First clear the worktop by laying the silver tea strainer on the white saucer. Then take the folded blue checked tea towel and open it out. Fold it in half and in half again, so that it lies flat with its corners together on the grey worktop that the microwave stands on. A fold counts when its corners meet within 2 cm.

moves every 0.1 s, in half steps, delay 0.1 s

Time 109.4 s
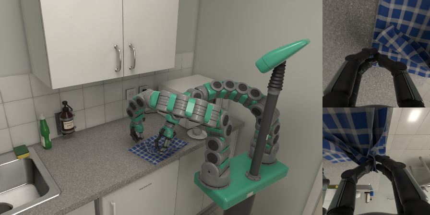C525 R499711544464588469569503427000t500488647i512504648m488504647e581629587 L467710571503596526581513443000t500501644i512495647m488501645e505620509

R483518483504490505500e481498477 L484516484500510503500
R490512490503494503500 L490510490500506503500t500504501i500501500m500495502
R495504494 L496504495t500503501i500502499m500495502
hold
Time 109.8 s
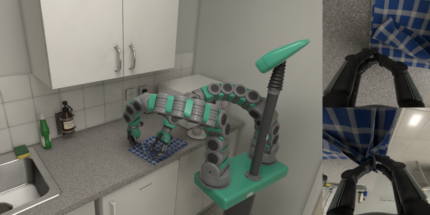C525 R496715540463588469574508434000t500488647i512504648m488504647e577631581 L464715567503597526576515437000t500502643i512496647m488501644e503622508

L499500498t500504501m500494502
hold
L500500500t500504500
L501498502
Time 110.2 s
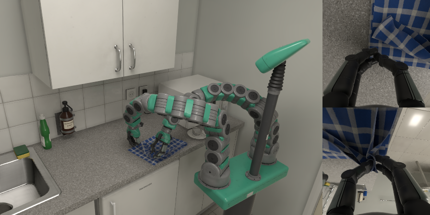C525 R496715539463588469574508433000t500488647i512504648m488504647e577631581 L463715566502597526576515437000t500502643i512496646m488501644e503622508

L508490506t500504501i500501500m500493503
L519482513t500505501m500492503
L533474522500500497500
L544472528499502496500t500505501
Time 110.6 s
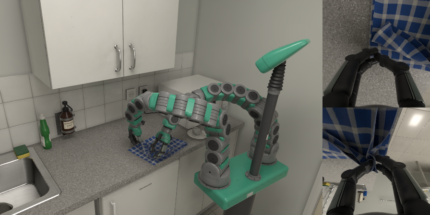C525 R496715539463588469574508433000t500488647i512504648m488504647e577631581 L468711569503597526576515437000t500503641i512497646m488501644e506619509

L556482537495502491500m500491503
L565496545496502485500
L567506544496502485500t500505502
L564512540496502485500
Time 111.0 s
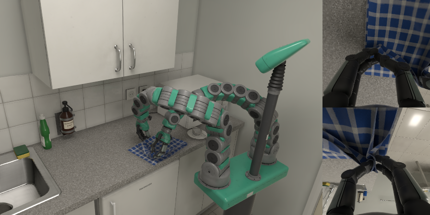C525 R496715539463588469574508433000t500488647i512504648m488504647e577631581 L481709578511597522576507435000t500503641i512497646m488501644e508616516

L552524532
L538534521499500496500
L518536509
L500530500
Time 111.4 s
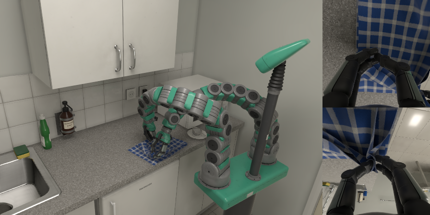C525 R496715539463588469574508433000t500488647i512504648m488504647e577631581 L490715583515597521576502435000t500503641i512497646m488501644e508616521

L488522492
L480512485
L475504482
L472500482t500502502m500494503
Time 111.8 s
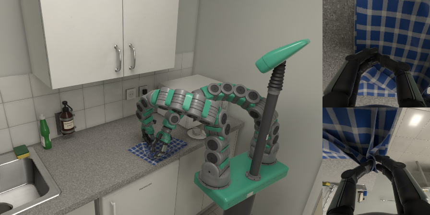C525 R496715539463587469574508433000t500488647i512504648m488504647e577631581 L486719581515597521576502435000t500503641i512497646m488501644e506619520

L469500481t500495500i500505498m500499501
L468500480t500490496i500509495m500504498
L468498480t500488495i500511494m500506497
L465498480m500507497
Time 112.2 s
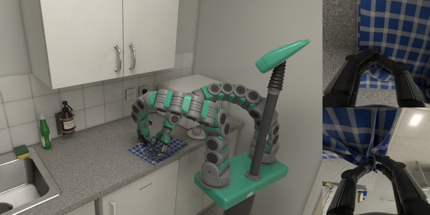C525 R496715539463587469574508433000t500488647i512504648m488504647e577631582 L480719576515596521576502435000t500500641i512497646m488501644e503621517

L464498478t500489495
L463498476e487512490
L462498479t500489495m500507497
L462498479
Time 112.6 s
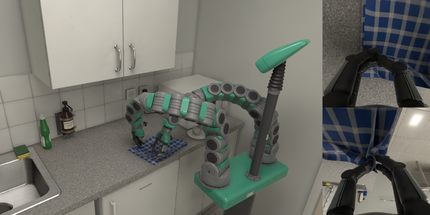C525 R496715539463587469574508433000t500488647i512504648m488504647e577631582 L472718572515596521576502435000t500499642i512497646m488502644e500623515

L461500478i500511495
L463500476m500508496
L463500476t500489495m500509496e486492509
L463498476t500491496i500510495m500507497
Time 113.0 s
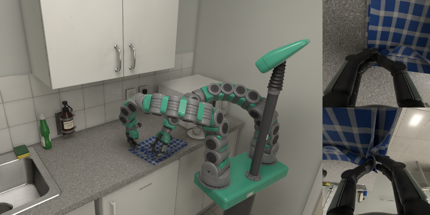C525 R496715539463587469574508433000t500488647i512504648m488504647e577631582 L464718567516596521576502435000t500499643i512497646m488501644e497625514

L464496478t500490495i500511495m500508496
L465490480t500489494i500512494m500509496
R500500500 L465476480
L468462480
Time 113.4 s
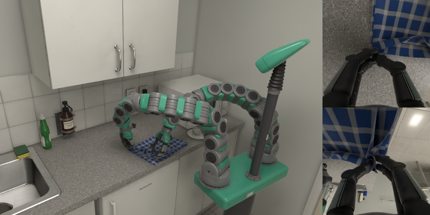C525 R496715539463587469574508433000t500488647i512504648m488504647e577631582 L454715561515596522576503435000t500498643i512496646m488501645e493624515

L476464483t500507502i500499500m500495501
Rm500486493 L481472487
L492486494t500506502m500495501
Lt500503501i500502499m500497501
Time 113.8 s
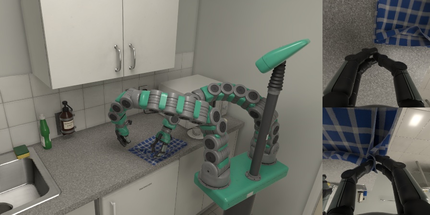C525 R496715539463587469574508433000t500488647i512504648m488504647e577631582 L451709558515597521576503435000t500501643i512495647m488500645e493621516

Lt500503501
Lt500504501m500496501
hold
Lt500504501
hold
R500504497 Lt500504501
R500510497 Lm500495502
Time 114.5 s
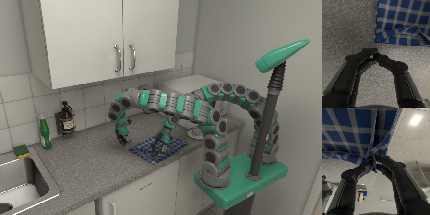C525 R496715539463587469574508433000t500488647i512504648m488504647e577631581 L450709558515597521576502435000t500501642i512496646m488500644e493621516

R501516494 Lt500504501
R501520494 Lt500505501m500494502
R501518494
R500512497 Lm500493503
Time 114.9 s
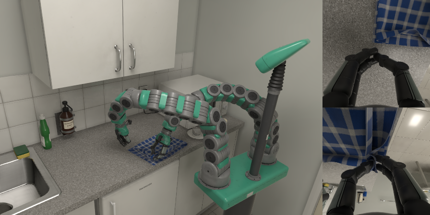C525 R496719538463588469574508433000t500488647i512504648m488504647e576633581 L450709558515597521576502435000t500502641i512496646m488500644e493621516

Lt500505502
hold
Lt500505501m500492503
Lt500506501
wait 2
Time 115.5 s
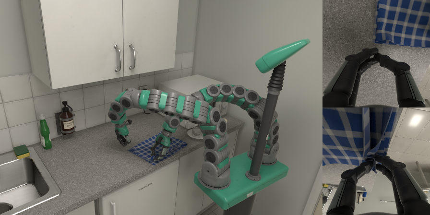C525 R496719538463588469574508434000t500488647i512504648m488504647e576633581 L450709558515597521576502435000t500503641i512497646m488500644e493621516

hold
Rt500515493i500489494m500491495 Lt500498499i500502499m500502499
Rt500500497i500506498m500507499 Lt500492496i500506497m500508496
Rt500484499i500523499m500523500 Lt500508501i500501500m500502499
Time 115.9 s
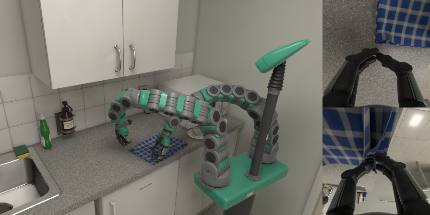C525 R496719538463588469574508434000t500488646i512504648m488505647e576633581 L450709558515597521576502435000t500507641i512498646m488494646e493621516

Rt500479500i500527500m500527500 Lt500504499i500505498m500504498
Rt500480501i500524500m500522500 Lt500510502i500499500m500498501
Rt500490500i500518500 Lt500503501i500501500m500499500
Ri500511499 Lt500495499i500504498m500504498
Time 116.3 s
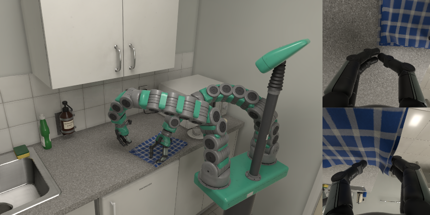C525 R496720538463588469574508433044t500468646i512529647m488530647e576633581 L450709558515597521576502435000t500513642i512500645m488497645e493621516

Rt500500499i500502500m500501500 Lt500488496i500508496m500509496
Rt500501500i500498500
Lt500495499i500503499m500503499
R502500499i500498500 Lt500503502i500498501m500497502
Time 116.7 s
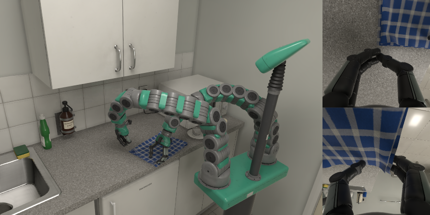C525 R496720538463588469574508433048t500467646i512533646m488532647e576633581 L450709558515597521576502435000t500508641i512501644m488500644e493621516

R505500496 Lt500506503i500496502m500495503
R506498495 Lt500505502m500496502
R505498496
R505500496 Lt500495498i500504498m500504498
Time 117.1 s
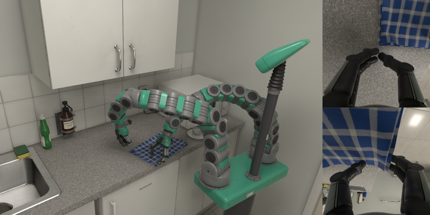C525 R497719537463588469574508433048t500467646i512533647m488532647e576632581 L450709558515597521576502435000t500513644i512498646m488496646e493621516

R505500496 Lt500488495i500509496m500509496
R505500496 Lt500487494i500509495m500509495
R506500495 Lt500491496
R505500493 Lt500506503i500495502m500495502
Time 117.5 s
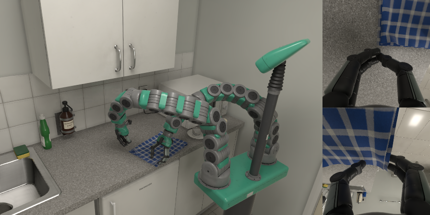C525 R498719536463587469574508433048t500467646i512533647m488532647e577632581 L450709558515597521576502435000t500508642i512501644m488501644e493621516

R505500493 Lt500504504i500494503m500495503
R506500495 Lt500503503
R507500496 Lt500500501
R506500495 Lt500497500
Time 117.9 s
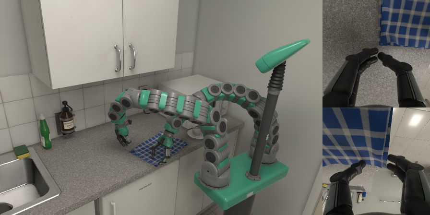C525 R499719535463587469574508433048t500467646i512533647m488532647e577631580 L450709558515597521576502435000t500512645i512496647m488496646e493621516

R506500495 Lt500497500
R505492496 Lt500497500
R505482496 Lt500496501
R505476496 Lt500498499i500503499m500502499
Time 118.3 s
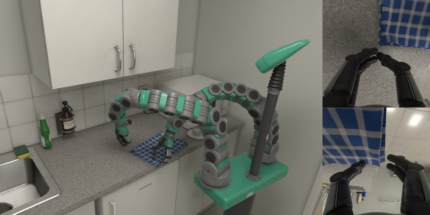C525 R500718534463588469574508433048t500467646i512533647m488532647e578630580 L450709558515597521576502435000t500508645i512496647m488496647e493621516

R503474497 Lt500492496i500507497m500507497
R502472499 Lt500488493i500511495m500511495
R502474499 Lt500489495i500509496m500509496
R500482497 Lt500497499i500503499m500503499
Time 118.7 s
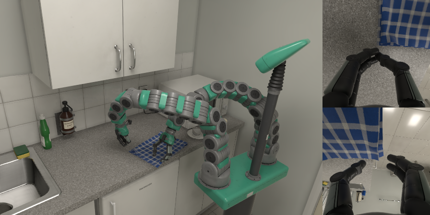C525 R501712534463587469574508433048t500467646i512533647m488532647e580626580 L450709558515597521576502435000t500505644i512499646m488499646e493621516

R500492497 Lt500500501i500499500m500499500
Li500500499m500500499
Li500501499m500501499
Lt500499499
R505496506 L510502500
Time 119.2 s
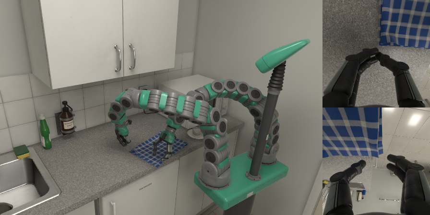C525 R501711533463587469574508433048t500467646i512533647m488532647e580626580 L450709558515597521576502435000t500506645i512497646m488497646e493621516

R513488513500502500500 L525506502500500497500
R521478522500504497500 L547510503502502496500m500501500
R527470530502506496500 L565516504502502496500
R532466533502506496500 L571516504503500495500
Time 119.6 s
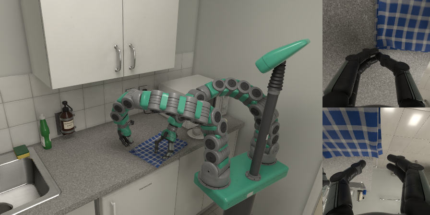C525 R504707537463588470573508432048t500467646i512533647m488532647e584621583 L458711559516596521576502435000t500506644i512497646m488497646e497621511

R535466533501506494500 L572516506503500495500
R535468533501504494500 L561518502503500495500
R534472535502504496500 L543520499
R530474537502506496500 L527522498502500496500
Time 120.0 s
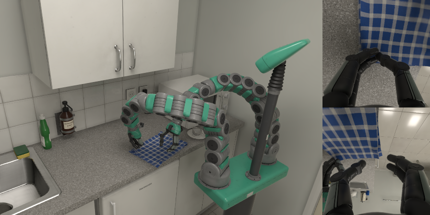C525 R511701543464589472570507429048t500467646i512533647m488532647e590616588 L471714560519596523576501435000t500506644i512497646m488497646e501621506

R529476536502506496500 L513520497
R531478534500506497500 L509518498
R534480535503506497500 L504516499
R534482535503504497500e532488526 L502512499
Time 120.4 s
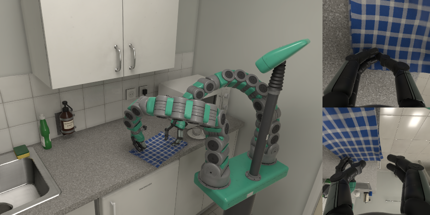C525 R518696551464590475567506426048t500467646i512533647m488532647e597611594 L475719559520595523576500435000t500506644i512497646m488497646e502624504

R532484536502504496500 L500508500
R531484534502506496500 L498506501t500496498i500505498m500505498
R528484534503506497500 L497504503t500490495i500510496m500510496
R520488525503504497500 L494504508t500487493i500513495m500512495
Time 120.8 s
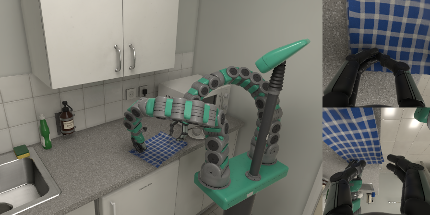C525 R526692560464591479563507423048t500467646i512533647m488532647e606607600 L474721559520595524576500435000t500506644i512498646m488498645e501625505

R511496514 L489504515
R505500503 L484502518
L482502522i500510495
R500500500 L479502525
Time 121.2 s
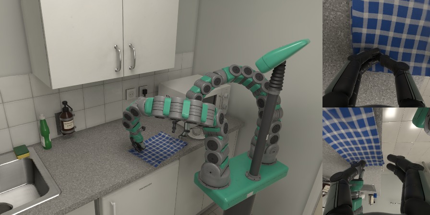C525 R528691562464591480562507422048t500467646i512533647m488532647e608607601 L472721563521595523576500435000t500505644i512501646m488501645e498625509

L478502523
L478502523
L481502524
L481502521
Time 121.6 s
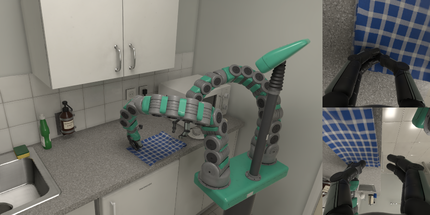C525 R528691562464591480562507422048t500467646i512533647m488532647e608607601 L468721567521595523576499435000t500506644i512501646m488502645e496626514

L481502521
L484496516
L492488506
L497472500
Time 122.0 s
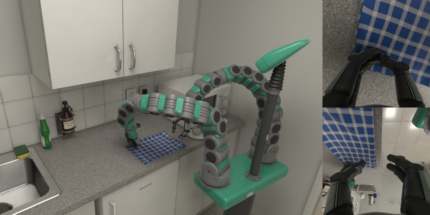C525 R528691562464591480562507422048t500467646i512533647m488532647e608607601 L464720571521595523576499435000t500505644i512501646m488501645e493626518

L497454497
L496450495
L497460497
L497476497t500492497i500503497m500503498
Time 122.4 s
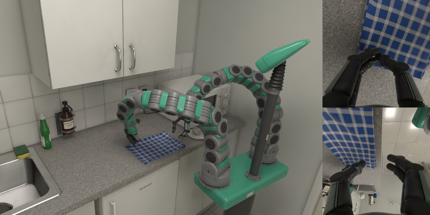C525 R528691562465591480562507422048t500467646i512533647m488532647e608607601 L464712570520595523576500435000t500505644i512501646m488501645e496621518

L499490498t500498499i500499499m500499500
Lt500501500i500497500m500497500
hold
Lm500499500
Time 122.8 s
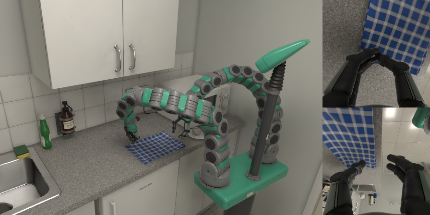C525 R528691562465591480562507422048t500467646i512533647m488532647e608607601 L463709570520595523576500435000t500506644i512498646m488498646e496619518

R496506498499500498500 L505502491
R491518495496500495500 L515504477
R482532491494498492500 L525504458502500499500i500501500
R474546490491498492500 L534504441503500495500t500499500
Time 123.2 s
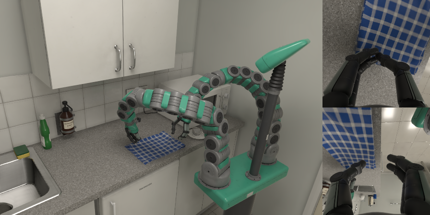C525 R526694561468592477563503423048t500467646i512533647m488532647e604610601 L467709565520595524576500435000t500506644i512497646m488498646e499620512

R470552489490498490500 L541508430502502493500
R471552487490496490500 L543508429502502493500e528502436
R471554487490496490500 L541508430502500493500e530500436
R470554489490498490500 L542508432t500499500m500501500e531496443
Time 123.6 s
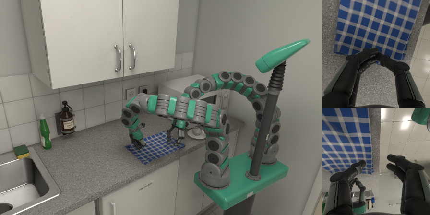C525 R521705559475592470565493424048t500467646i512533647m488532647e595618602 L475711552524594525575499434000t500506644i512497646m488497646e503620501

R473552486494498492500 L536514437501500494500e526498453
R477550488496500495500e462530482 L528524449
R487544490e474518488 L517530468
R493532495 L507530484
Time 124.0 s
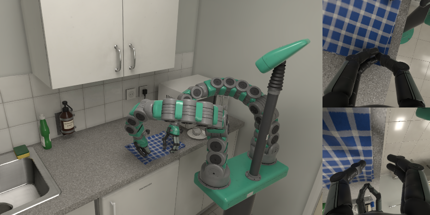C525 R515717556481592464565485426048t500467646i512533647m488532647e584628599 L482716540526593526575497434000t500506644i512497646m488498646e510622489

R497522497 L502526493
R500514500500500500500 L502518499
L500510497i500503500m500503500
R500504500t500499500 L498504494t500493497i500508497m500507497
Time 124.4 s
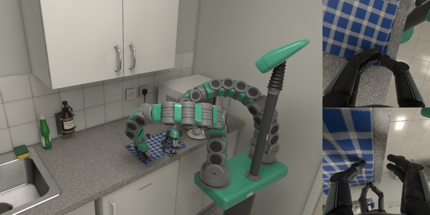C525 R515720556481591464565485426047t500468646i512533647m488532647e583630599 L482720539526593526575497434000t500506645i512497646m488498646e509624488

L496502493t500488494i500512495m500511495
L498502491t500486493i500512494m500511495
R500502500 L498500491
L498500494
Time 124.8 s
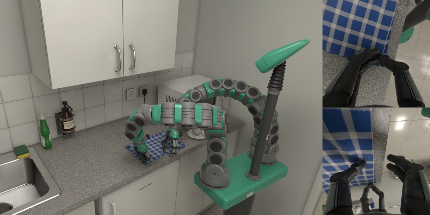C525 R515720556480591465565485426047t500468645i512533647m488532647e583630599 L482720537526593526575497434000t500505644i512500646m488500645e509624487

R501496502t500498500 L495494497
R501488502 L493484498m500510495
R501478502 L490472498
R504468502t500500501 L483464498
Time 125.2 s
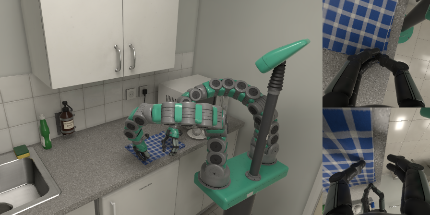C525 R515717556480591465565485426049t500466645i512533647m488532647e584628599 L480717536526593526575497434000t500504644i512500646m488500646e509623487

R511456504t500501500 L473456502
R518444509 L464450504
R518444509 L464452504t500498499i500500499m500499499
R515456509 L470462504t500502501i500497501m500496501
